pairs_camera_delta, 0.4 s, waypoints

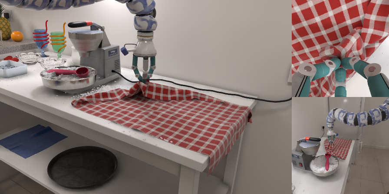R -7 -71 1041, -3 93 36, -11 -37 92, 2, tips 0 -8 146, 8 5 147, -7 5 146. Camera 406, 3 -93 -36

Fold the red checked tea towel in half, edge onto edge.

position x=+0 y=+0 z=+0 grip=+43 thumb thumb_x=+0 thumb_y=+32 thumb_z=-24 index index_x=-38 index_y=-22 index_z=-38 middle middle_x=+36 middle_y=-21 middle_z=-37
